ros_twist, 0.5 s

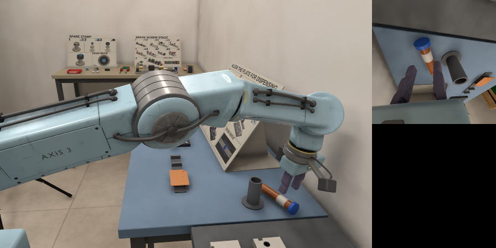R 225 -679 65, 8 12 -99, -40 91 8, 34. Camera -252 -386 436, 92 -10 -39, -10 -99 2

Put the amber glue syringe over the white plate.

twist: {linear: {x: 0.001, y: 0.002, z: -0.027}, angular: {x: 0.01, y: 0.01, z: 0.00}}
gripper: {position: 0.034}
